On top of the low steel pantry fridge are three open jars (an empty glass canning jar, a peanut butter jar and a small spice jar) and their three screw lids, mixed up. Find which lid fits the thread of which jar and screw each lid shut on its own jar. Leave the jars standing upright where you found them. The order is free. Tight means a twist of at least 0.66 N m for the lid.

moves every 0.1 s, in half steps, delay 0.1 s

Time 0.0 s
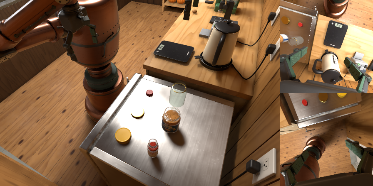C549 R435611413500600500456500410138e363585385 L558591455500600500544500590138e505563518

hold
R502500501500502500500
R508502495501506498500
R520506486505514496500e510512494 L499498502
R535514472508526495500e516524489 L499498502
R555522458511538493500e521532484
R572534445514550492500e529538482
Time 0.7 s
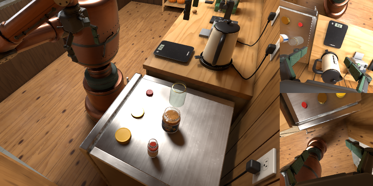C549 R438612411501600502450502413138e364586385 L557591455500600500544500590138e505563518

R587544435516560493500e541546478
R600556427516570496500
R610570421515576498500
R616584418513580501500e571550479
R619596417510582506500e578544481
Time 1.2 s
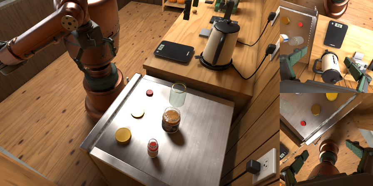C549 R454621398507599511420513441138e373595380 L557591455500600500544500590138e505563518

R618604419507580509500e583536486
R613610423500578512500e585530490
R606610428496574511500e587522494
R594604432490568513500e583516498
R582594440488562512500e576512501
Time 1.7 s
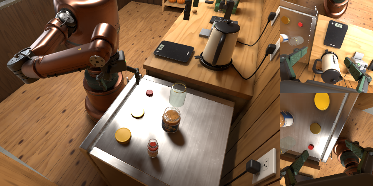C549 R477642382506599513401508492138e390603377 L558591455500600500544500590138e505563518

R569582446485554510500e568504503
R554566456485544510500e555500505
R540550463484534507500e546498504
R527534474488524505500e533498503
R515520486
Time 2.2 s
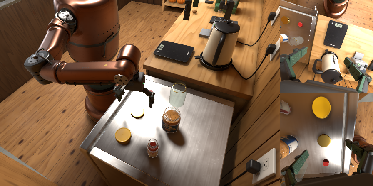C549 R490658371501600504404500527138e404605378 L558591455500600500544500590138e505563518

hold
hold
hold
hold
R500500500500500500460 L496508495500518500462
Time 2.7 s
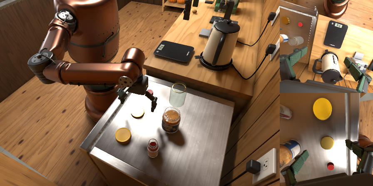C549 R492660370500600501405500533138e406605378 L557591455500600500544500590138e505563517

R500500500498500499460 L493518489500538500500
R502500501498500499460 L486532480502568501500
R501500503498500499460 L484542472502590501500
R499500502500500500467 L478552463502608501500e509524489
L473556459502618501500e505526487
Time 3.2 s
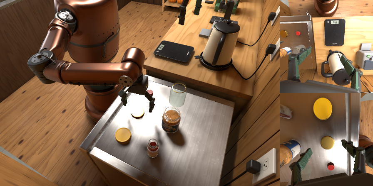C549 R492660370501600500405501533112e406605378 L556596451500600501574500567110e507565518

L472558458502624501500e500528481
L472560458503628502500e490530473
L473560456506628501500
L474558454510628499500
L471560455514626497500e431536431
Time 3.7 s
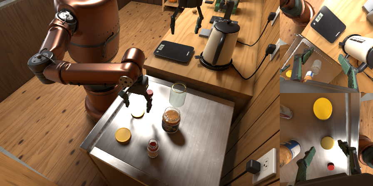C549 R492660369501600500405500533092e406605378 L550608442500600504599500489100e506571514

R500500500 L474562454517624491500e449538449
L477556456516614489500e495534485
L479550462514602485500e528528512
Re502500501 L479546464511596486500e548524529
L479550462508602482500e559526537
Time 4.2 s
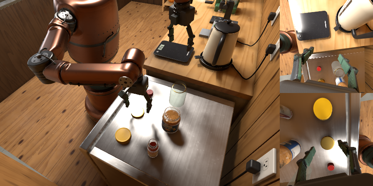C549 R492660369500600500405500533092e406604378 L545620434512599510561500421100e500578506

L474560457508612479500e566532546
L475566452505618475500e571532556
L472564453501618470500
L470564452495612457500
L472568446483606446500
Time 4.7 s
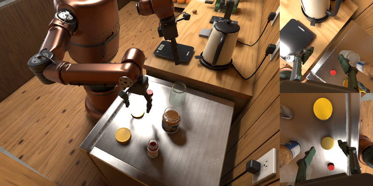C549 R492660369501600500405500533092e406605378 L540631425533595497489500401100e512583515

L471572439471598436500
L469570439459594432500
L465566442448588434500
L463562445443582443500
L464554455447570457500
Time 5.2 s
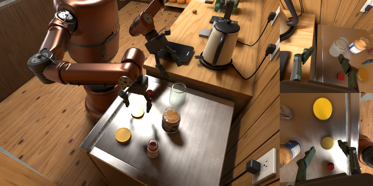C549 R492660369501600500405500533092e406605378 L535645413554567449431501428100e527595530

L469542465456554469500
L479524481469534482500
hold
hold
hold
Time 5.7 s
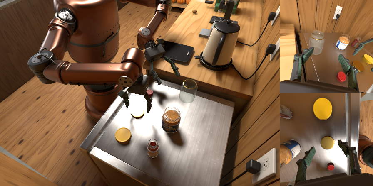C549 R492660369500600500405500533092e406605378 L531652408544543421413501451100e533613542

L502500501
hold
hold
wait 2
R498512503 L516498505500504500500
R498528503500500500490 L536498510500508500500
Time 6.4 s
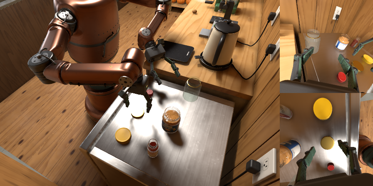C549 R492660369500600500405500533092e406605378 L531652408544543421412500452100e534614543

R499544506 L565496520500512500500
R499552506 L585496525500516500500
R500546504 L600498524500518500500
R498536503 L603504515500520500500
R501520503 L594516486500516500500
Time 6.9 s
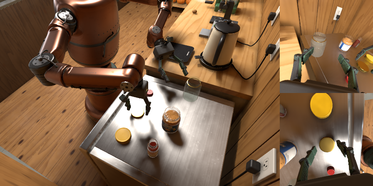C549 R492668370500600500405500533082e406608378 L543651411538543418409500459100e537612551

L579528456500512500500
L559538433
L542540422498504499492
L528532433
R500498500 L516522449
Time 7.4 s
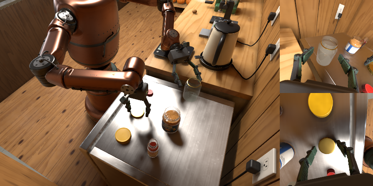C549 R492671370500600500405500533083e405609378 L558657403530543415406500466100e535614547

L507512472
L501506487500498500500
hold
R499500502500500500471 L500500500500498500473
hold
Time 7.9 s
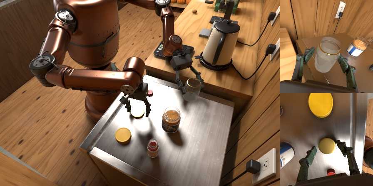C549 R492671370500600500405500533082e406609378 L561660396531542415406500466092e532617540

hold
hold
hold
hold
hold
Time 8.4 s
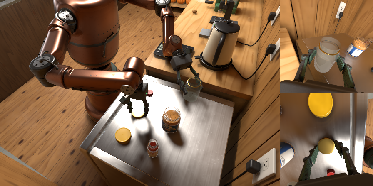C549 R492671370500600500405500533065e405609378 L560660396531542415406500466074e532617540

L500500500
hold
hold
R502484501 L494496499
R506468501 L487492495
R520442502 L466490487
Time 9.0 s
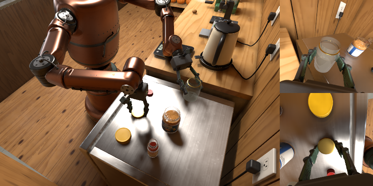C549 R492671370500600500405500532065e405609378 L560660396531542415406500466074e532617540

R535422504 L445488479
R555404505 L427488470
R570394507 L418494465
R582388507 L424500467
R586388507 L438506475
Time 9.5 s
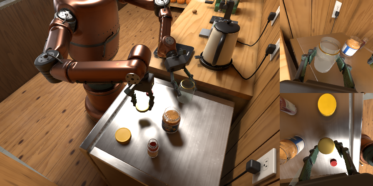C549 R500656371500600501405500533065e414604380 L550659392531542415406500466074e530616536

R594396507 L458508484
R598412507 L477508491
R604436506
R605460504 L496504500500502500500
R591480503 L497504501
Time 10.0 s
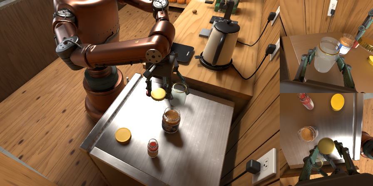C549 R518637372500600501405499533065e437595388 L542660388531542415406500466074e528618532

R573492502
R546496502
hold
hold
hold
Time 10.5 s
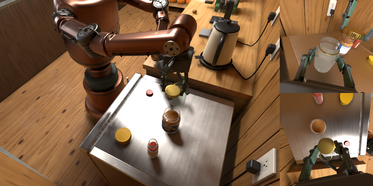C549 R532634372500600500405500533065e452590399 L542660388531542415406500466074e528618532

R500500500
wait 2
R509504517496478502500
R520506537492452502500
R532510563487422502500
R539512579483402501500
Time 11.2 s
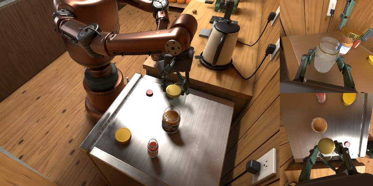C549 R533635374500600499403500524065e453590400 L542660388531542415406500466074e528618532

R540516582482396499500
R537520575485402498500
R528520551490428497500
R519520527497456498500
R510514506
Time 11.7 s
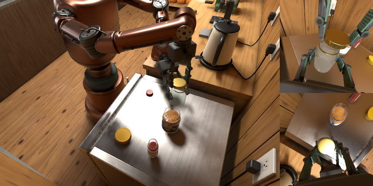C549 R541638388504599488408499461065e453593400 L542660388531542415406500466074e528618532

R508508495
R505504491503498502500
R503504490505500503500
R502504492510500506500
R503504495514500508500
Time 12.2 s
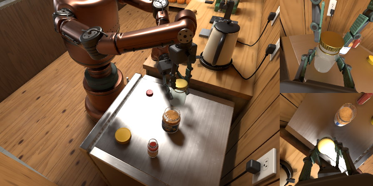C549 R542640388505599490412500453065e454594400 L542660388531542415406500466074e528618532

R502506497515500506500
R501508498513500505500
R500508500
R499508502503500502500
hold
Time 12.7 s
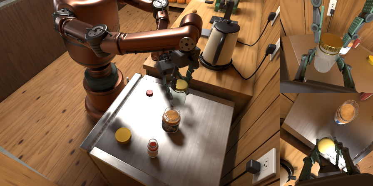C549 R543641388501600499412500453065e459594404 L542660388531542415406500466074e528618532

hold
hold
hold
R499502502500514500500
R501504503500540500500
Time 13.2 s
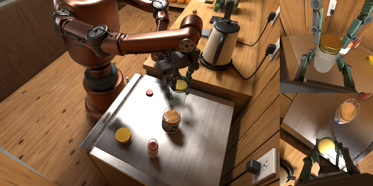C549 R543642388500600500412500453064e459594404 L542660388531542415406500466074e528619532

R502508501500572500500
R502512501500598500500
R502512501500614500500
R502510501500620500500
R502508501501624498500
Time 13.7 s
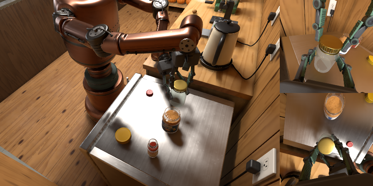C549 R542642388500600499400500497064e459594405 L542660388531542414406500467074e528619532

R502508501501624498500
R503508499501624498500
R504508500501624498500
R504508500501624498500
R504506500501626498500
